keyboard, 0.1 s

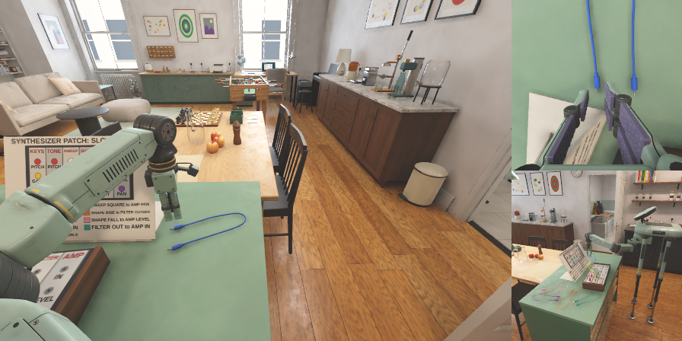R -242 415 464, -4 100 -1, 30 0 -95, 24. Base. Head -1 31. Camera 490, 0 51 86, 100 0 0

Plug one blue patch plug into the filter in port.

> d4 f8 w2 q1 j1
